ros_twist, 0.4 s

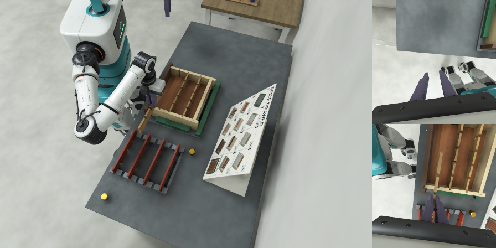R 307 -305 149, 0 -1 -100, 95 -32 0, 7. L 331 301 196, 0 0 -100, -9 -100 0, 34. Base. Camera 483 -911 1021, -2 50 -86, 100 4 0

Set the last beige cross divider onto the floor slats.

right_twist: {linear: {x: 0.084, y: 0.203, z: -0.002}, angular: {x: 0.00, y: 0.00, z: 0.00}}
right_gripper: {position: 0.000}
left_twist: {linear: {x: 0.000, y: 0.000, z: 0.000}, angular: {x: 0.00, y: 0.00, z: 0.00}}
left_gripper: {position: 0.034}
cmd_vel: {linear: {x: 0.000, y: 0.000}, angular: {z: 0.000}}
